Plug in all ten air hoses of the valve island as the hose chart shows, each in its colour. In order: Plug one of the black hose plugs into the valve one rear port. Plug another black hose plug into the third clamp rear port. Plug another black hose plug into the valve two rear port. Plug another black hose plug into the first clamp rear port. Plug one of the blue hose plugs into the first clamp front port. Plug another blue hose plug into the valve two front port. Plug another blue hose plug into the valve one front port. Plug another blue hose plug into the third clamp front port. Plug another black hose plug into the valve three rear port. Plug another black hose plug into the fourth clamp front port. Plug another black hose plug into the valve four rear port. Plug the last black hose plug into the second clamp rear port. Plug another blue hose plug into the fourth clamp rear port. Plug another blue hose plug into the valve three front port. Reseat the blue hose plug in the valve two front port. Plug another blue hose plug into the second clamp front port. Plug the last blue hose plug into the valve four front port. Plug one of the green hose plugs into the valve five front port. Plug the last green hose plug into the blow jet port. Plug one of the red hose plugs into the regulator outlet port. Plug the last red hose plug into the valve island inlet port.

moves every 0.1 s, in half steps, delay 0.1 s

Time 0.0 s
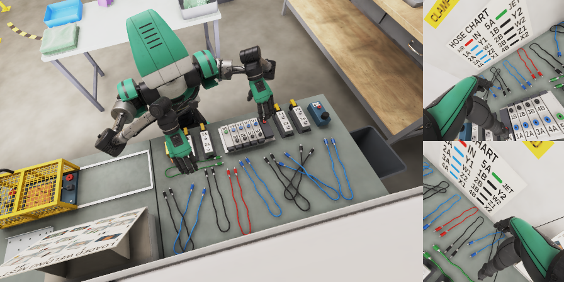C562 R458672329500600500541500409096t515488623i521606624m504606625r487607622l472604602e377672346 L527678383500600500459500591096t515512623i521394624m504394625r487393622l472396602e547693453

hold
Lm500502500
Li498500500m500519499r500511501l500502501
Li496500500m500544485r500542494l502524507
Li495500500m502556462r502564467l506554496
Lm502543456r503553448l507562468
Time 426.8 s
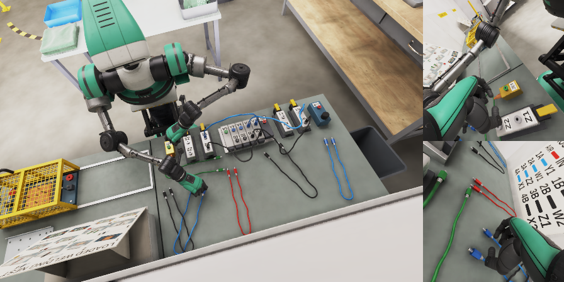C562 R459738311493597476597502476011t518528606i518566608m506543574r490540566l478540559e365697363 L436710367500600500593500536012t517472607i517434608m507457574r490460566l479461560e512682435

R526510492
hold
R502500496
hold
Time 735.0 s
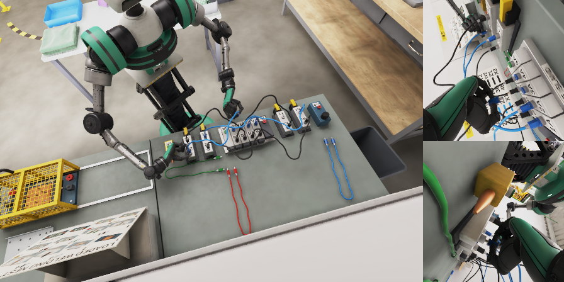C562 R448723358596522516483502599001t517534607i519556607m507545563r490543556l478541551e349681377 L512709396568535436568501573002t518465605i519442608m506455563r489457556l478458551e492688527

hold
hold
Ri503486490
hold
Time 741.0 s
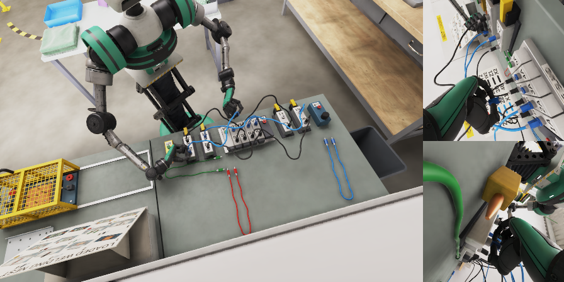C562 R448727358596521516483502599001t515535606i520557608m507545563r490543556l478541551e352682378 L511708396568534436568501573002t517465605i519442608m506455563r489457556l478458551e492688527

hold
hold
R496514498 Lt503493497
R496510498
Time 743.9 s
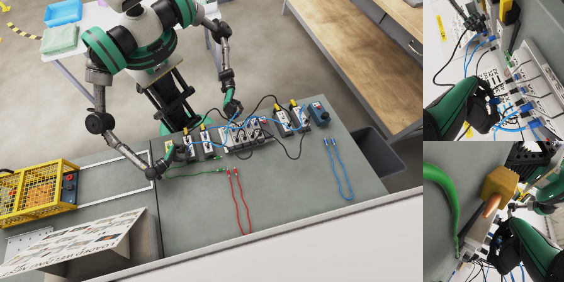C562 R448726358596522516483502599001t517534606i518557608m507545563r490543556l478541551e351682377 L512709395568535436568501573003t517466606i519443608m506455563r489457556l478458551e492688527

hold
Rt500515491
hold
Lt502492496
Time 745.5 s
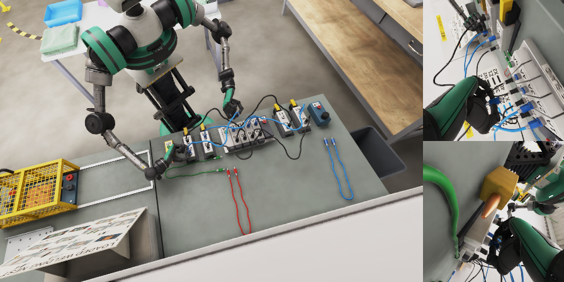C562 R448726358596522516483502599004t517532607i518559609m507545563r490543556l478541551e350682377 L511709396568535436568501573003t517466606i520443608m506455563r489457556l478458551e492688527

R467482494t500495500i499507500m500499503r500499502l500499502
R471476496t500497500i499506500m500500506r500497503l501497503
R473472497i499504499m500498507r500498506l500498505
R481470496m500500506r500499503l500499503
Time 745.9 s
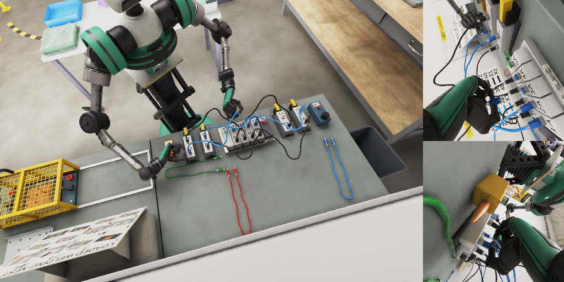C562 R442722357596522516483502599012t517528607i517565608m507544567r490541558l479539553e343679377 L511709396568535436568501573003t517466606i520443608m506455563r489457556l478458551e492688527

R488478496m499500505r500500502l500500502 Lt502491496i500508496
Rr500501504l501500502
Rm500500503
hold
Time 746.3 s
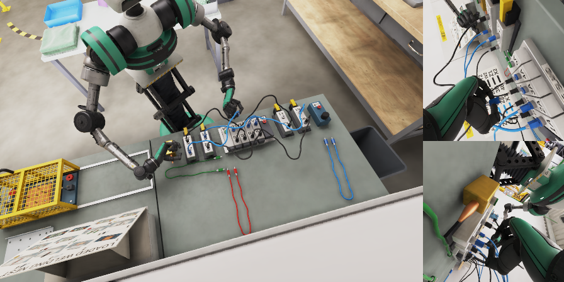C562 R439719357596522516483502599012t517528607i517566608m506543573r490541563l479539557e341677377 L512709396568535436568501573003t518466606i518443608m506455563r489457556l478458551e492688527

Rm500500501r500500502l500500502
Rr500499501
hold
Rr500499501l500500501
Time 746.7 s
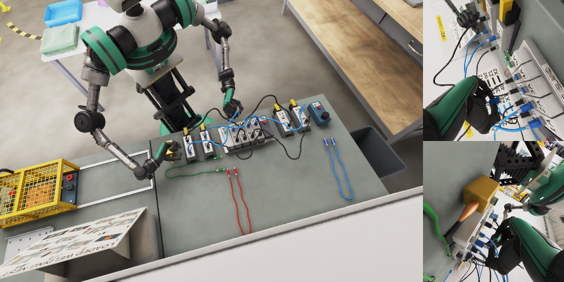C562 R439719357596522516483502599012t517528607i517566608m506543574r490541566l479539559e342677377 L512709396568535436568501573003t518466606i518443608m506455563r489457556l478458551e492688527

hold
hold
hold
hold
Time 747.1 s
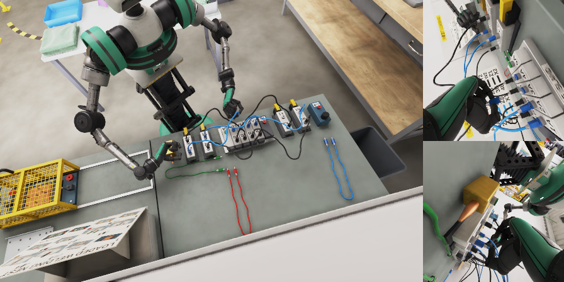C562 R439719357596522516483502599012t517528607i517566608m506543574r490540566l479539559e342677377 L512709396568535436568501573003t518466606i518443608m506455563r489457556l478458551e492688527

hold
hold
hold
hold
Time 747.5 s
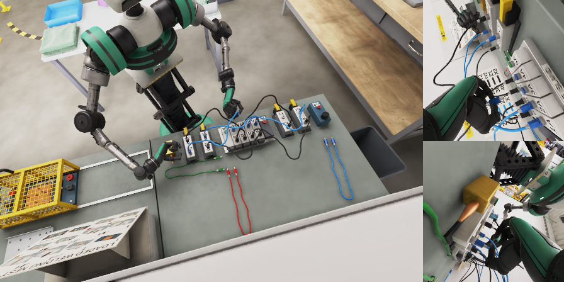C562 R439719357596522516483502599012t517528607i517566608m506543574r490540566l479539559e342677377 L512709396568535436568501573003t518466606i518443608m506455563r489457556l478458551e492688527

hold
hold
hold
hold
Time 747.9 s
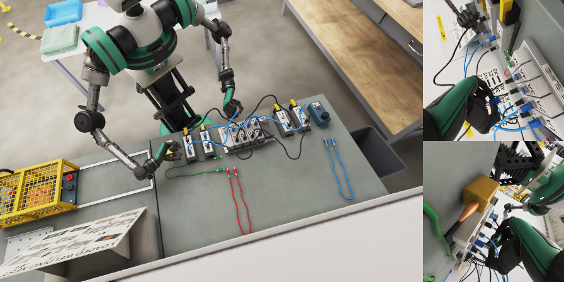C562 R439719357596522516483502599012t517528607i517566608m506543574r490540566l479539559e342677377 L512709396568535436568501573003t518466606i518443608m506455563r489457556l478458551e492688527

hold
hold
hold
Lt500491495
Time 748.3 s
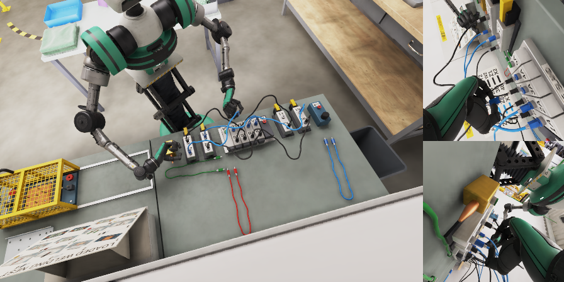C562 R439719357596522516483502599012t517528607i517566608m506543574r490540566l479539559e342677377 L512709396568535436568501573003t518466606i518443608m506455563r489457556l478458551e492688527

R497496499
R486482497501502502500 L502500496497500499500
R473464492501504502500 L503500491494498499500
R454444490501508504500 L507502485492498498500
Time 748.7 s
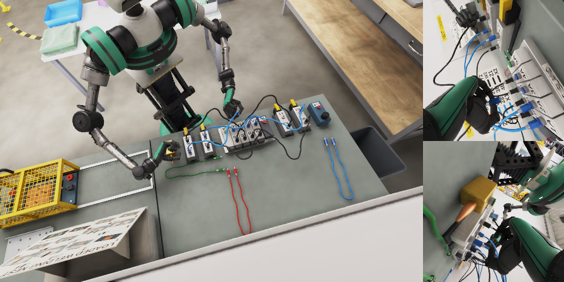C562 R437715356596523515485501599012t517528607i517566608m506543574r490540566l479539559e338675377 L512709395569533435568502573002t517466606i518443608m506455563r489457556l478458551e491689527

R442432497501510504500 L507506483492498498500
R444430514501518504500 L507508483491498497500
R456436538501524502500 L506510484489498498500
R472450565502530499500 L505512487489498498500
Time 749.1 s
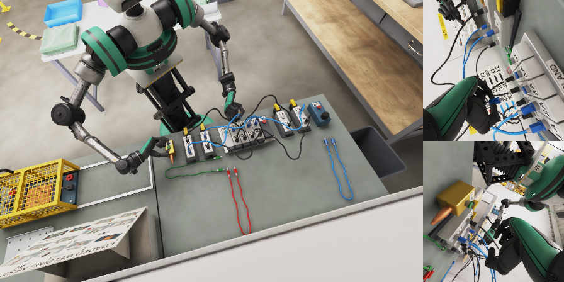C562 R426702357597526503497501600012t517528607i517566608m506543574r490540566l479539559e321657378 L513710391570528434567505574002t516466606i518442608m506455563r489457556l478458551e488692524

R488464584502532499500e472306491 L506514491489498498500e487512492
R500480588502534499500 L506516491489498498500e476520490
R508488578500538500500 L506518491489498498500
R531500573500538500500 L503520493492498498500
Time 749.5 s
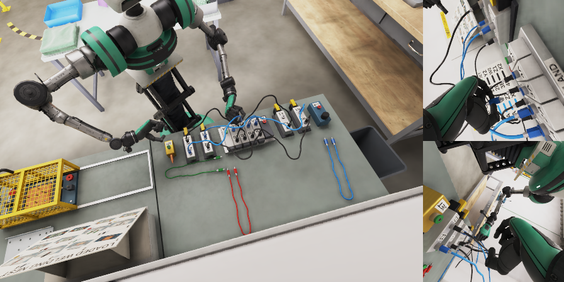C562 R426697373595526480520500598012t517528607i517566608m506543574r490540566l479539559e318626377 L515713389571522433566510574002t516466606i518442608m506455563r489457556l478458551e484696522

R556504570500534500500 L499518498492498498500
R567508561500524500500 L498520501494498499500
R565508548500518500500 L498520501
R552508530499514498500 L502516499
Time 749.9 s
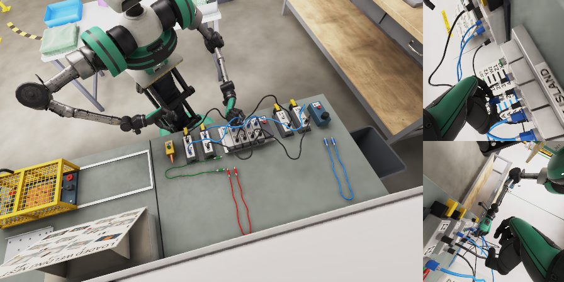C562 R437699385589526462539500592012t517528607i517566608m506543574r490540566l479539559e316637378 L515717389572519433566512574002t516465606i518442608m506455563r489457556l478458551e480699521

R538506520 L500512500
R520502511500504500500 L500506500
R508498504
R501498502
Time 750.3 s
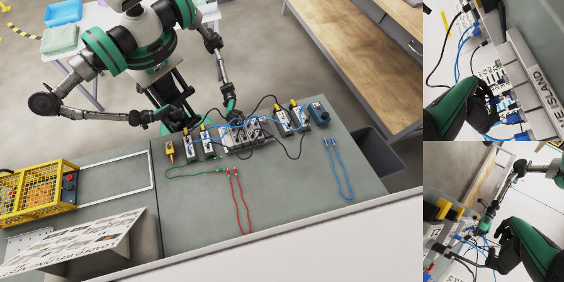C562 R442700387587526459543500590012t517528607i517566608m506543574r490540566l479539559e317645378 L515719389572519433566512574002t516465606i518442608m506455563r489457556l478458551e480699520

hold
hold
hold
hold
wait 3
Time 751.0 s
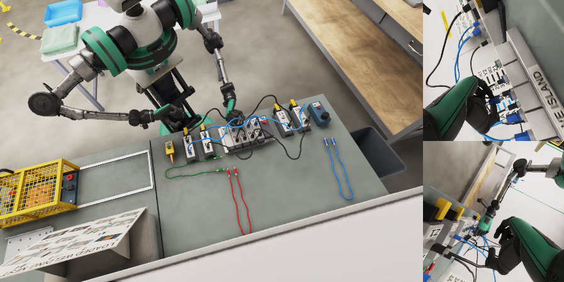C562 R442700387587526459543500590012t517528607i517566608m506543574r490540566l479539559e317645378 L515718389572519433566512574002t516465605i518442608m506455563r489457556l478458551e480699520

hold
hold
hold
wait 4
R500500500
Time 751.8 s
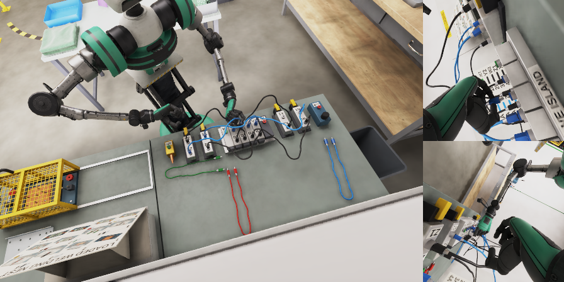C562 R442700387587526459543500590012t517528607i517566608m506543574r490540566l479539559e317645378 L515719389572519433566512574002t516465605i518442608m506455563r489457556l478458551e480699520

hold
hold
Lt502493497
hold
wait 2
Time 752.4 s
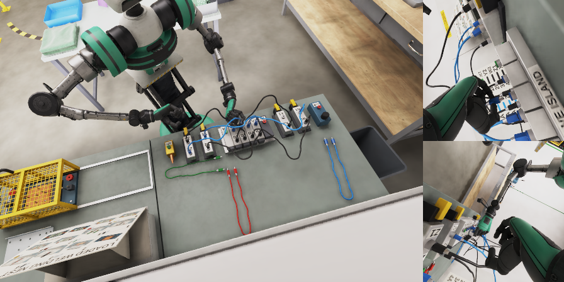C562 R442700387587526459543500590012t517528607i517566608m506543574r490540566l479539559e317645378 L515718389572519433566512574002t517465606i518442608m506455563r489457556l478458551e480699520

hold
hold
hold
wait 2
L500500500
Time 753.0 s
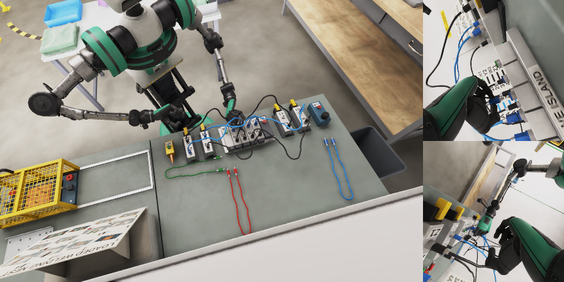C562 R442700387587526459543500590012t517528607i517566608m506543574r490540566l479539559e317645378 L515719389572519433566512574002t517466606i518442608m506455563r489457556l478458551e480699520

L501504502498500501500
L503508501498500504500
L503510501496500505500
L503508501496500505500
L503508501498500504500
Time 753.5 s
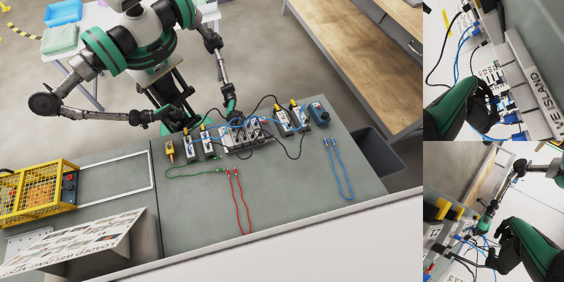C562 R442700387587526459543500590012t517528607i517566608m506543574r490540566l479539559e317645378 L515720389572519433565515574002t517466606i518442608m506455563r489457556l478458551e480699520

L503508501498500504500
hold
L500500500
hold
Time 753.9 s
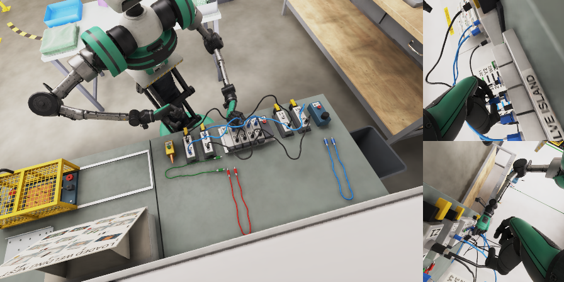C562 R442700387587526459543500590012t517528607i517566608m506543574r490540566l479539559e317645378 L516721389571520433565518574002t517466606i518442608m506455563r489457556l478458551e480699520

hold
hold
hold
hold
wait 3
